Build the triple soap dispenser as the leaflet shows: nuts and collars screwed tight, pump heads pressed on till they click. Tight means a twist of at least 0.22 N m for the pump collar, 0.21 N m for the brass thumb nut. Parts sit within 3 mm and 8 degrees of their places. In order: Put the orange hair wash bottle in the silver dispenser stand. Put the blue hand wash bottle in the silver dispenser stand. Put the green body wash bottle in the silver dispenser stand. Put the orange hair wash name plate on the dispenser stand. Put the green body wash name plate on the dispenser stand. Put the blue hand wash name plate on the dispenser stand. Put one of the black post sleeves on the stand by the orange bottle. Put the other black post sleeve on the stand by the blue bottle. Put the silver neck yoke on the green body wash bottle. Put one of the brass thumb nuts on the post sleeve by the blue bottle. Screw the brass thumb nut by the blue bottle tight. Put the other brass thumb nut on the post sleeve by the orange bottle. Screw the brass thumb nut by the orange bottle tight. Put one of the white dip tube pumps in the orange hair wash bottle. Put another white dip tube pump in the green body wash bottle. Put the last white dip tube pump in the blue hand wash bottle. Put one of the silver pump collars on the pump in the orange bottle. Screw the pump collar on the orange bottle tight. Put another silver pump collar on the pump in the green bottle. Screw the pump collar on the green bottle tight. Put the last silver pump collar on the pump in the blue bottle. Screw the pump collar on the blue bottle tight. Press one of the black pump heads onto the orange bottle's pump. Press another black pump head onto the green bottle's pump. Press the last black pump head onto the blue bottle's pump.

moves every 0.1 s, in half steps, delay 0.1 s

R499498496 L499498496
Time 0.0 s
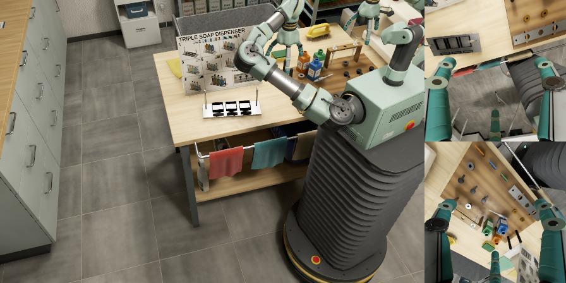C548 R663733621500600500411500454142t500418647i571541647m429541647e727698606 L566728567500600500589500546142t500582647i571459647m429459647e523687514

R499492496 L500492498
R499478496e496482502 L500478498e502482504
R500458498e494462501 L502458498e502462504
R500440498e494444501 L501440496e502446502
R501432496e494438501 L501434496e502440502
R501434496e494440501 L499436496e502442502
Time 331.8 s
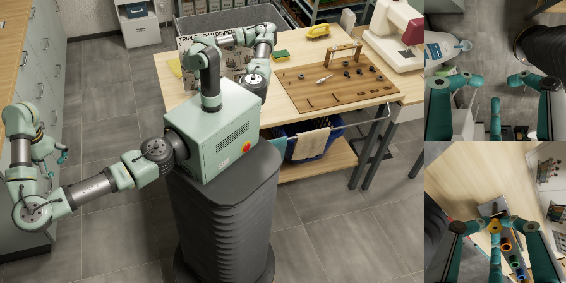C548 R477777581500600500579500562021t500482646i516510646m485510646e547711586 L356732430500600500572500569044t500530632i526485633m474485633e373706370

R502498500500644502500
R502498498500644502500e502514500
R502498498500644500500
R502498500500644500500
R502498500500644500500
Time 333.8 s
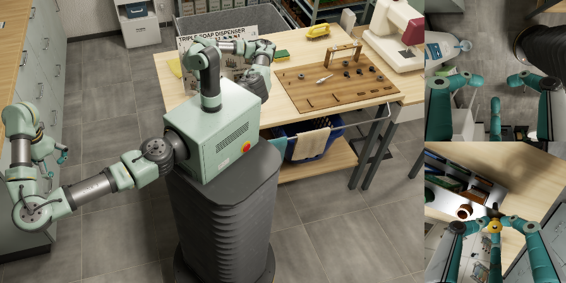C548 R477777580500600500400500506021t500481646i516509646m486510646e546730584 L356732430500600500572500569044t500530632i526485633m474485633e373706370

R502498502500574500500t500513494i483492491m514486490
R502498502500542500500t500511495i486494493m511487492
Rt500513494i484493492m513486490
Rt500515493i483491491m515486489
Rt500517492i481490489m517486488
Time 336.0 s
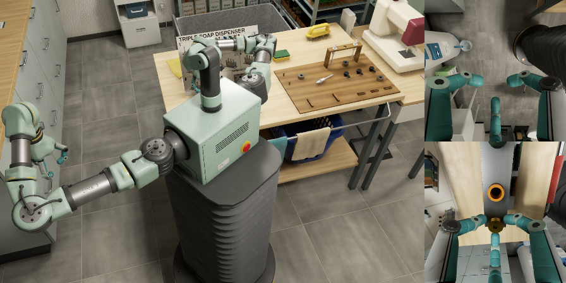C548 R477777581500600500471500404036t500474646i522513646m478513647e547723585 L356732430500600500572500569044t500530632i526485633m474485633e373706370

R502498500500356500500
R502498500500358502500
R502496500500358502500
R502496498500356500500
R502496498502356500500
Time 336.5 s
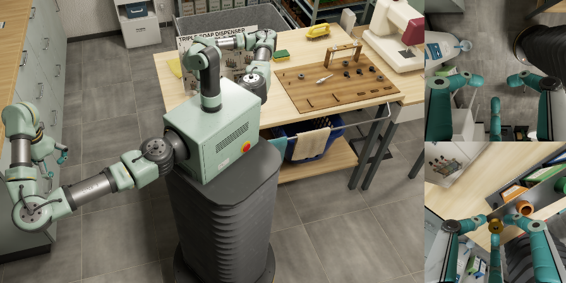C548 R477777581500600500562500422036t500474646i522513646m478513647e547718586 L356732430500600500572500569044t500530632i526485633m474485633e373706370

R502496498502356500500
R502496498500356500500
R502498498500356500500
R502498498500356500500
R502498498500356500500
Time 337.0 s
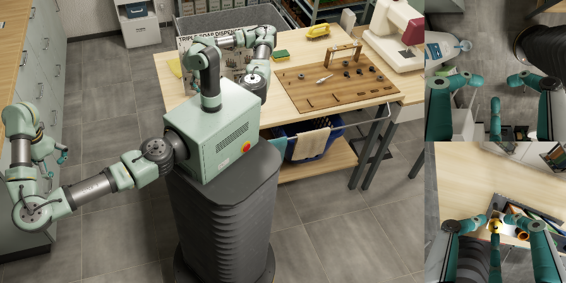C548 R477777580500600500600500508036t500474646i522513646m478513647e547713586 L356732430500600500572500569044t500530632i526485633m474485633e373706370

R504498498500356500500
R504498499500356500500
R504498499500356500500
R504498501500356500500
R502498502500360500500e496472501
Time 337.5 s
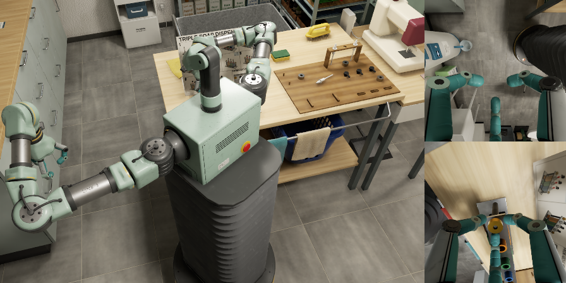C548 R477777580500600500550500587036t500474646i522513646m478513647e547710586 L356732430500600500572500569044t500530632i526485633m474485633e373706370

R502498502500372500500
R502498500500390500500
R502498500500426500500
hold
hold
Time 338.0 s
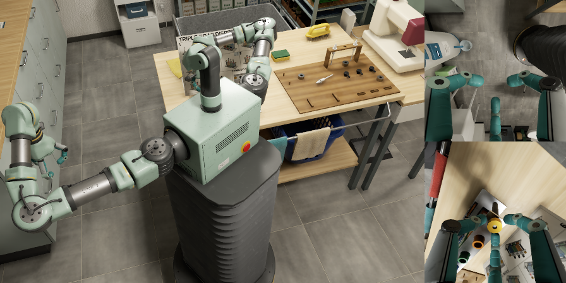C548 R477777581500600500471500596036t500474646i522513646m478513647e546705586 L356732430500600500572500569044t500530632i526485633m474485633e373706370

R504498499500494500500
hold
hold
hold
Rt500503500i498499500m504498500
R502498498500502500500t500511500i491495500m509495500
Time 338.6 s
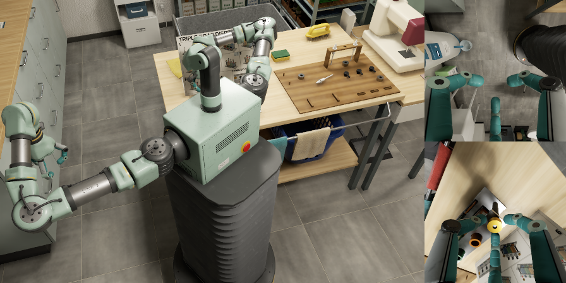C548 R477777581500600500464500593036t500474646i522513646m478513647e546705586 L356732430500600500572500569044t500530632i526485633m474485633e373706370

Rt500507501i495497501m505497500
R502500498500506500500t500504498i494497498m506496497
R502500498500528500500t500508495i489493493m511493493
R502500498500556500500t500512493i484491490m516491490
R502498498500590502500t500509496i489493494m512493494
